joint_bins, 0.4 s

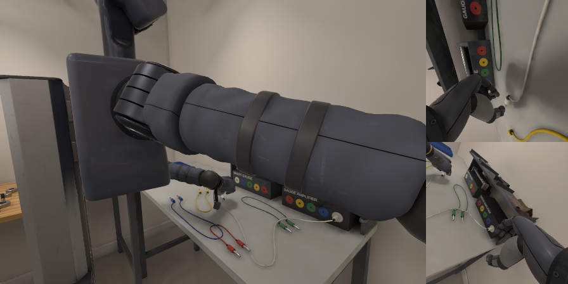R joints 59 66 -71 88 117 -39 -51, 581 -300 153, 17 20 -96, 61 75 26, 53, tips 15 12 124, 21 81 126, 4 81 125, -12 82 122, -27 84 109. L joints 26 34 -66 108 -23 -92 28, 494 232 35, 22 76 -61, -96 28 0, 13, tips 15 -28 124, 15 -67 125, 6 -44 74, -10 -40 66, -21 -39 60. Torso joints 783. Base. Camera -24 -542 432, 51 85 -15, 86 -52 -2

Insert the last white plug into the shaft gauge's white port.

128 128 128 128 128 128 128 143 128 128 128 128 128 128 128 128 128 128 128 128 128 128 128 128 130 122 120 127 136 136 34 128 128 128 128 128 128 128 128 128 128 128 128 128 128 128 127 128 128 128
